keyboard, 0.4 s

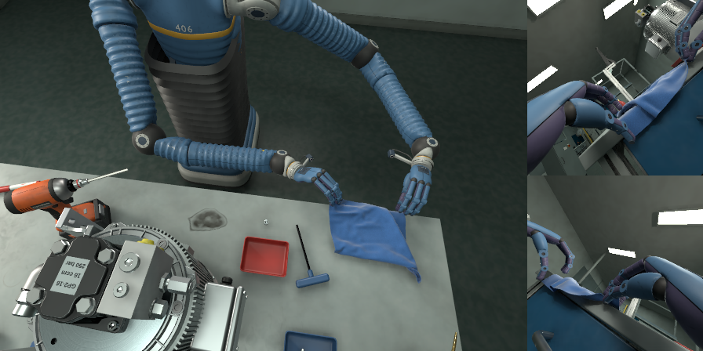R 242 826 354, 67 27 -69, 19 -96 -20, 0, tips 13 37 144, 20 47 143, 6 47 144, -10 42 137. L 448 836 327, -36 55 -75, 24 83 50, 50, tips 15 -9 144, 23 -74 142, 6 -74 142, -11 -75 137. Camera 837, 1 88 47, 100 -1 0

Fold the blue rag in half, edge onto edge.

L> d2 f13 s3 i3 l2 x1
